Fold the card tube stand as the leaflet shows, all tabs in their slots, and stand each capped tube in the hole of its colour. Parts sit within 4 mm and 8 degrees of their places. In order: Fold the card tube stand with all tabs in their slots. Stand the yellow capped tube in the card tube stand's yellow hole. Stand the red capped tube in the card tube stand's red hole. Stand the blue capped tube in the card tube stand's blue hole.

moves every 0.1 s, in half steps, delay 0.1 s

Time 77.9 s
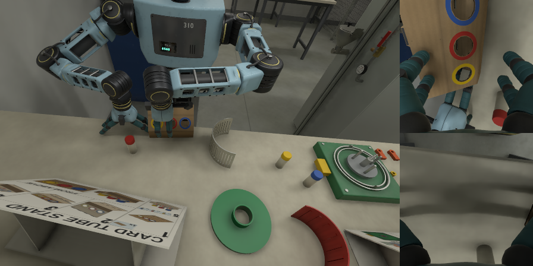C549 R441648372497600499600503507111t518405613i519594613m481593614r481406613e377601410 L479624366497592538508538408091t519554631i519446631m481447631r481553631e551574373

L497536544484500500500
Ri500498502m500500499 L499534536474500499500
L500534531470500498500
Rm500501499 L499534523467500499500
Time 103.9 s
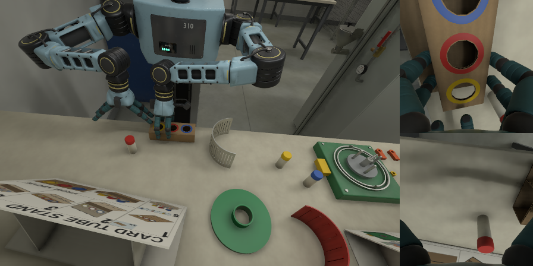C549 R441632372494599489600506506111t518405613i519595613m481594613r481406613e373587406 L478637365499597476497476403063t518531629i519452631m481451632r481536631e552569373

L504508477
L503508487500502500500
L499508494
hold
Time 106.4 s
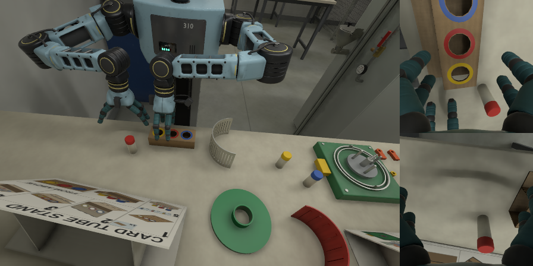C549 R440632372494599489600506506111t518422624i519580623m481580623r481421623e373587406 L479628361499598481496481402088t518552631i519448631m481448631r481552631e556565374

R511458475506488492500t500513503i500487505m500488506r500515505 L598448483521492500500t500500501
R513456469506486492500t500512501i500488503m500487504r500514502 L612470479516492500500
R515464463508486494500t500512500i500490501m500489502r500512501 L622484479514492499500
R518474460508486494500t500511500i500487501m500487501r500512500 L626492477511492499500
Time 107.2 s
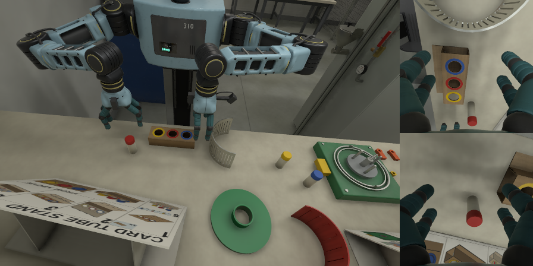C549 R445622362501600496598500520080t518454631i519551631m481551632r481451631e378584399 L513615355499600500505500400088t518552631i519448631m481448631r481552631e583564385

R530494449504486501500t500512500i500488500m500489500r500511500 L621498471500492497500
R530496452503488500500t500505500i500489500m500489500r500511500 L623498475500492497500e559504557
R525496458502490501500t500505500i500489500m500489500r500510500 L624496476501492498500
R517498470i500495500m500490500r500505500e525486479 L627496479501492498500
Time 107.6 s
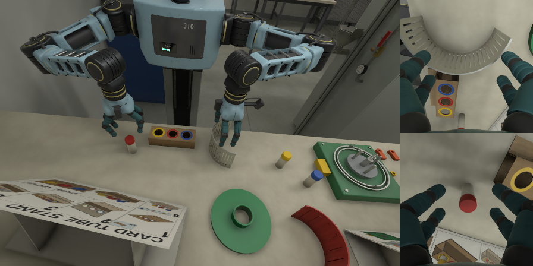C549 R448622354501600500596499527057t518466631i519540631m481541632r481461631e385584393 L530615350499600501509501400088t518552631i519448631m481448631r481552631e594565394

Ri500495500m500495500r500504500 L627496479501492498500
Rm500498499r500503499 L626498477500492497500
R500498500t500506499i500491499m500494499r500509499 L620496478498492499500
Rt500501500i500498500m500498500r500501500 L617500478498492499500
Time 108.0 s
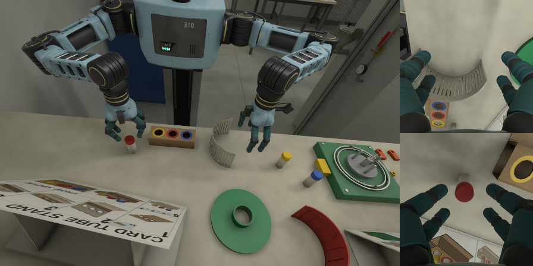C549 R451621349500600500595500530046t518469631i519532631m481532632r481469631e388582390 L552614346499600502514502401088t518552631i519448631m481448631r481552631e602566404

Rm500499500 L615504478498492499500
L615510478500492497500
L614518476500492497500
Rt500499500 L606522476500492497500
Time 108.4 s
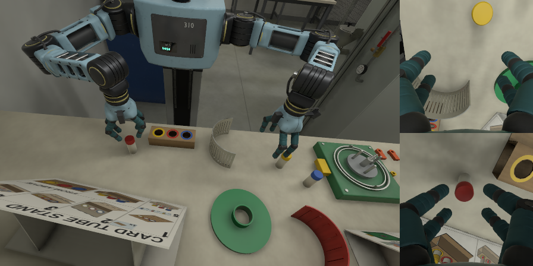C549 R451621349500600500595500530041t518471631i519529631m481529631r481471631e388582390 L569615342499600501517502402088t518552631i519448631m481448631r481552631e606567411

L589524481498492499500
L563518487
L534510494
hold
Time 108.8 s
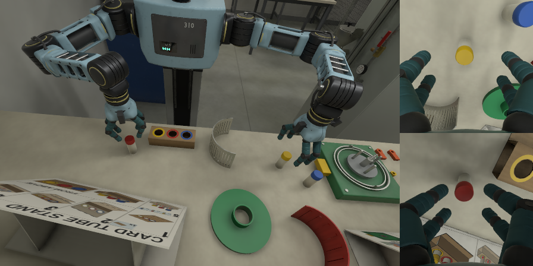C549 R452621349500600500595500530043t518470631i519529631m481530631r481470631e388582390 L587619338499600502522502402088t518552631i519448631m481448631r481552631e607569413

hold
hold
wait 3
R496498502 L496498502
hold
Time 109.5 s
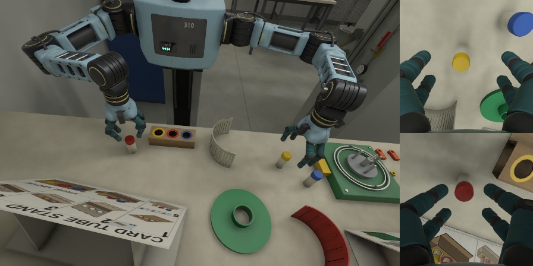C549 R452621349500600500595500530043t518470631i519529631m481530631r481470631e388582390 L589619338499600501522501403088t518552631i519448631m481448631r481552631e607569413

hold
hold
hold
R496508502 L488506508t500489500i500512500m500511500r500488500
R494516501 L480514512
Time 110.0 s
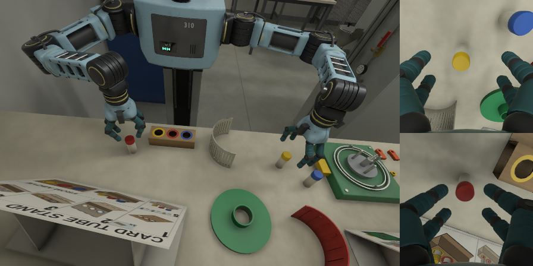C549 R451621349500600500595500530043t518470631i519529631m481530631r481470631e388582390 L588619338499600501522501403088t518552631i519448631m481448631r481552631e607569413

R493524499 L478528513t500489500i500512500m500511500r500488500
R493530499 L481536510t500489500i500512500m500511500r500488500
R494532498 L487540510t500489500i500512500m500511500r500488500
R497532497 L491538508t500494500i500506500m500507500r500499500
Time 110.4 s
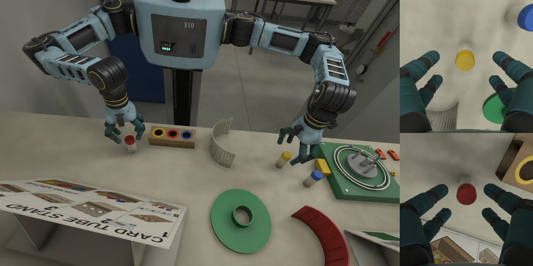C549 R450624349500600500595500530043t518470631i519529631m481530631r481470631e387583391 L586623339500600501522501403063t518539632i519460631m481459631r481540631e608570413

R498528499e503508500 L495532506t500493498i500512498m500512498r500488498e498500499
R499520502500498500500 L496522505t500497500i500503500m500504500r500496500
L497512503t500492498i500511498m500510498r500488498
R499504502 Lt500500501i500499501m500500501r500500501
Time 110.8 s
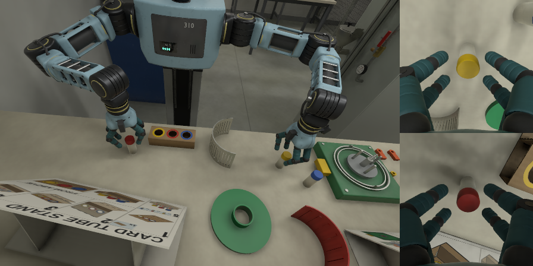C549 R450629348500600500595500530043t518470631i519529631m481530631r481470631e387585391 L585629340500600501522501403043t518530631i519471630m481470631r481530631e608570414

Lt500501500m500499500
Lr500504501
hold
hold
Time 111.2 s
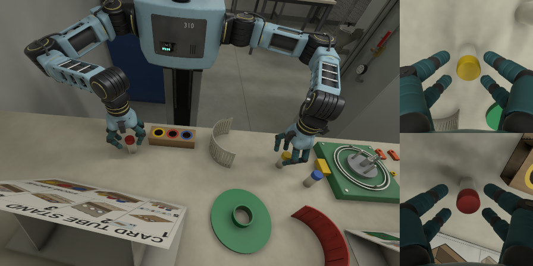C549 R450630348500600500595500531043t518470631i519529631m481530631r481470631e387585391 L585630340499600501522501403041t518529631i519472631m481471631r481528631e608570414

R501500506t500505500i500495500m500495500r500505500 L502496501t500495500i500505500m500505500r500495500
R501500508 L504496498m500505500
Rt500505500i500495500m500495500r500505500 Li500505500
R501498506t500505500i500494500m500495500r500505500 Lt500495500i500506500m500505500r500495500
Rt500505500i500494500m500495500r500506500 Lt500495500i500506500m500505500r500495500
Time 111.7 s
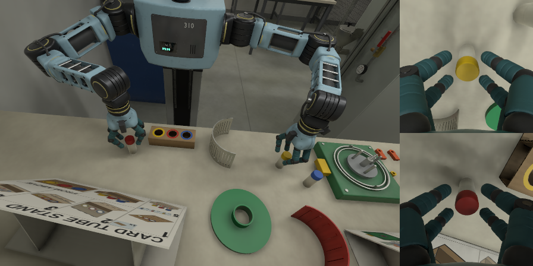C549 R451630349500600500595500531035t518474631i519525631m481526631r481474631e387585391 L585629339499600501522501403034t518525631i519475631m481474631r481525631e608570414

Rt500505500i500494500m500495500 Li500506500r500495500
Rt500505500i500494500m500495500r500505500 Lt500495500i500506500m500505500r500495500
Rt500505500i500494500m500495500r500506500 Lt500495500i500506500m500505500r500495500
Rt500505500i500494500m500495500 Li500506500r500495500
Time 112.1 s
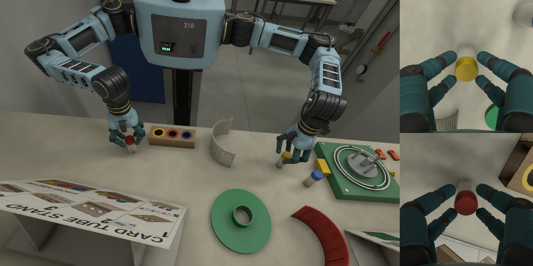C549 R451630349500600500595500531023t518480631i519519631m481521631r481480631e387585391 L585629339499600501522501403023t518520631i519481631m481479631r481520631e608570414

Rt500505500i500494500m500495500r500505500 Lt500495500i500506500m500505500r500495500
Rt500505500i500494500m500495500r500506500 Lt500495500i500506500m500505500r500495500
Rt500505500i500494500m500495500 Li500506500r500495500
Rt500505500i500494500m500495500r500506500 Lt500495500i500506500m500505500r500495500
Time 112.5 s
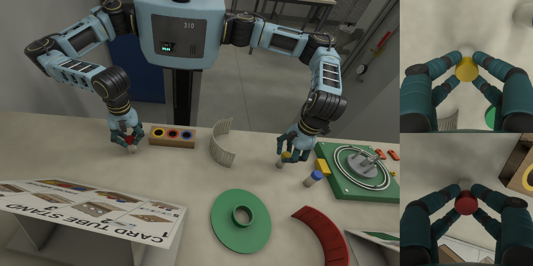C549 R451630349500600500595500531010t518486631i519513631m481515631r481485631e387585391 L585629339499600501522501403011t518514631i519488631m481484631r481515631e608570414

Rt500505500i500494500m500495500r500500499 Lt500495500i500501500m500505500r500499500
R497490503t500501499i500497499m500498499r500503499 L499486502t500501500i500500499
R499474502t500504498i500493496m500493497r500508497 L500466500t500498499i500507497m500503499r500494498
R500452503t500507496i500488494m500489495r500513495 L497438500t500495497i500513494m500508496r500488495
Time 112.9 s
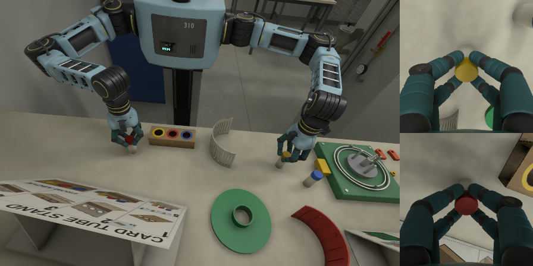C549 R451630349500600500595500531004t519490632i519510632m481513632r481486632e387585391 L585629339499600501522501403006t518511632i519489632m481487631r481513632e608570414

R505436504i500488494m500488495r500514495 L495412503t500493497m500508496r500487495
R518428510e511458483 L488394505500504500500t500495498i500509497m500506497r500491496
R536430517e521450478 L479388509501506498500t500495498i500509496m500507497r500491496
R552442522e529446475 L463398513501508498500t500495498i500510496m500508497r500490496
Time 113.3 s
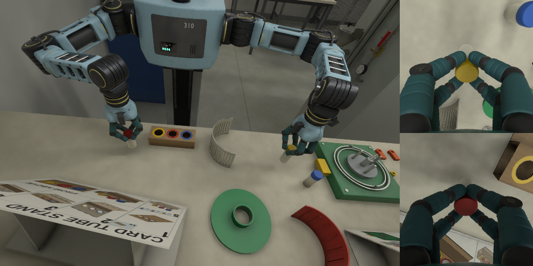C549 R452621349500600500595500531000t519492630i519507630m481511631r481488631e388581390 L585617339499600501522501402002t519510630i519492631m481489630r481511631e608568414

R565462528 L445418519501508498500t500494498i500512495m500510496r500488495
R572480532 L424440522500510500500
R575490534e549486473 L406458525500510500500
R577494536 L394474526500510500500
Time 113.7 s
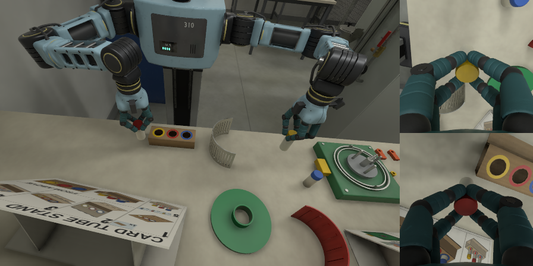C549 R461614353500600500595500531000t519492630i519507630m481511631r481488631e393574386 L578603341500600501518501402000t519508630i519493631m481490630r481511631e606564412

R575498534 L388488528502510501500
R577500533 L388496528502510501500
R577508533 L386498527502510501500e474486460
R569514529 L396498525502510501500
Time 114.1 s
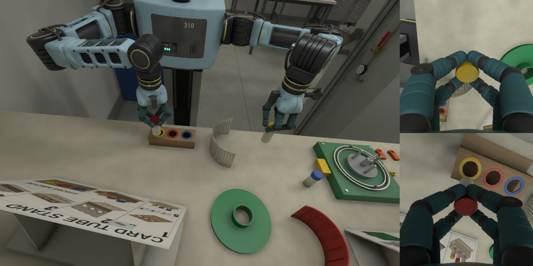C549 R474613358500600500595500531000t519492630i519507630m481511631r481488631e402573382 L561600345500600501512501401000t519508630i519493631m481490630r481511631e604563407

R556518523 L412498521502508501500
R538514516 L437500516
L463500510
L482498506499502502500t499498499i500508497m500506498r500491497
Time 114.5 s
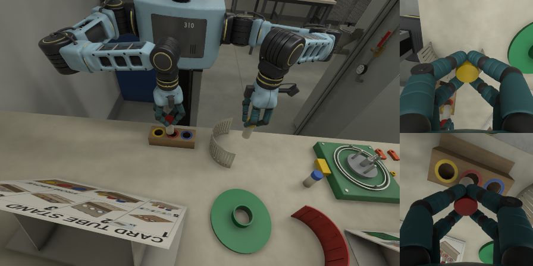C549 R484616362500600500595500531000t519492630i519507630m481511631r481488631e410574379 L546600348500600501508501400000t519508630i519493631m481490630r481511631e600561401

L493498505
hold
hold
R499504504
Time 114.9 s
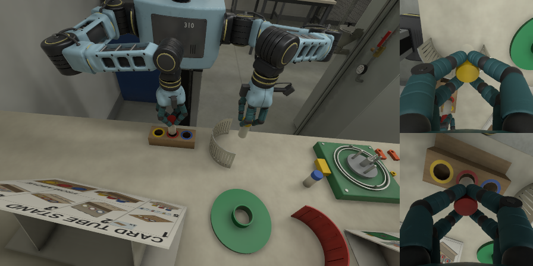C549 R485616362500600500595500531000t519492630i519507630m481511631r481488631e411574379 L544600349500600501507501400000t519509630i519493631m481490631r481511631e599561401

R501510506
R501512506
R500512503
hold
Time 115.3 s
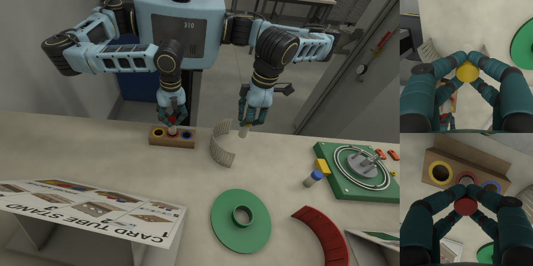C549 R485617363500600500595500531000t519492630i519507630m481511631r481488631e411574379 L544600349500600501507501400000t519509630i519493631m481490631r481511631e599561401

hold
hold
hold
R497502503
R496506502
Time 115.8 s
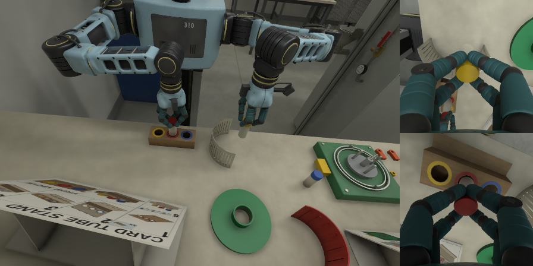C549 R486619363500600500595500531000t519492630i519507630m481511631r481488631e411575379 L544600349500600501507501400000t519509630i519493631m481490631r481511631e599561401

R496512502
R496518502
R496526502
R494532501
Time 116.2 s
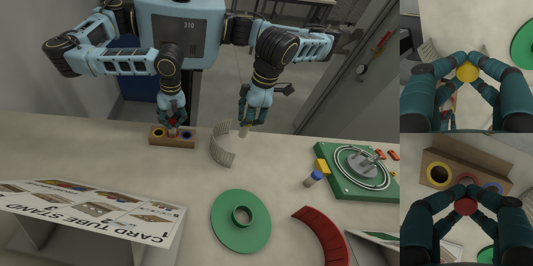C549 R485620362500600500595500531000t519492630i519507630m481511631r481488631e411576379 L544600349500600501507501400000t519509630i519493631m481490631r481511631e599561401

R496538502
R497542503
R499534504
R499524504
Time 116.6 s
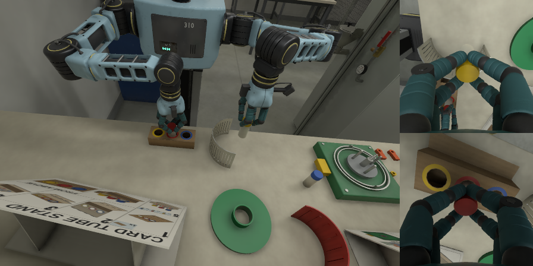C549 R485625362500600500595500531000t519492630i519507630m481511631r481489631e410578379 L544600349500600501507501400000t519509630i519493631m481490631r481511631e599561401

hold
R499506504
R499502502
hold
